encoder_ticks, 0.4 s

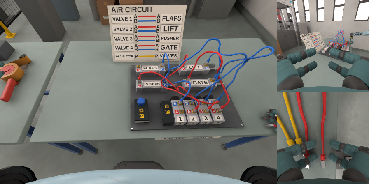R joints -27 66 21 76 66 -76 161, 312 -641 815, 0 -8 -100, -100 3 0, 27, tips 19 -21 109, 19 21 109, -19 21 109, -19 -21 109. L joints -12 50 41 88 137 -89 18, 415 425 1123, 49 -87 0, -87 -49 1, 26, tips 19 21 109, 19 -21 109, -19 -21 109, -19 21 109. Torso joints 724. Base. Head 0 57. Camera 120 1 1411, 54 0 -84, 0 -100 0
1743,2800,2283,2914,2803,1188,3883,27,19,-21,109,19,21,109,-19,21,109,-19,-21,109,1913,2613,2514,3045,3606,1031,2256,26,19,21,109,19,-21,109,-19,-21,109,-19,21,109,724,0,0,2048,2048,2698

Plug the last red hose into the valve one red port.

1760,2798,2257,2902,2799,1199,3883,12,19,-14,106,19,11,104,-19,11,104,-19,-11,104,1913,2613,2513,3047,3606,1033,2257,26,19,20,109,19,-22,109,-19,-22,109,-19,22,109,724,0,0,2048,2047,2697
